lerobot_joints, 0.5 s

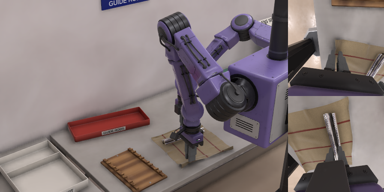R joints 102 9 56 97 -62 -66 26, 423 13 851, -1 1 -100, 96 -27 -1, 16. L joints 131 -3 21 138 -107 -17 26, 285 140 831, 1 -1 -100, 96 -28 1, 12. Torso joints 781. Base. Camera -582 1209 1815, 64 -61 -46, -70 -72 -2
{"right_j1.pos": 101.7, "right_j2.pos": 8.5, "right_j3.pos": 55.6, "right_j4.pos": 97.1, "right_j5.pos": -62.2, "right_j6.pos": -66.0, "right_j7.pos": 25.7, "right_grip.pos": 17, "left_j1.pos": 131.0, "left_j2.pos": -3.0, "left_j3.pos": 21.5, "left_j4.pos": 137.5, "left_j5.pos": -106.8, "left_j6.pos": -17.3, "left_j7.pos": 26.5, "left_grip.pos": 12, "t1.pos": 781.4, "forward.pos": 0.0, "left.pos": 0.0, "turn_left.pos": 0.0}

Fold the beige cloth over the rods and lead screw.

{"right_j1.pos": 102.4, "right_j2.pos": 14.8, "right_j3.pos": 55.0, "right_j4.pos": 98.5, "right_j5.pos": -60.4, "right_j6.pos": -67.1, "right_j7.pos": 20.3, "right_grip.pos": 23, "left_j1.pos": 136.0, "left_j2.pos": 2.8, "left_j3.pos": 24.2, "left_j4.pos": 133.5, "left_j5.pos": -69.0, "left_j6.pos": -21.9, "left_j7.pos": -10.9, "left_grip.pos": 12, "t1.pos": 781.7, "forward.pos": 0.1, "left.pos": 0.0, "turn_left.pos": 0.0}
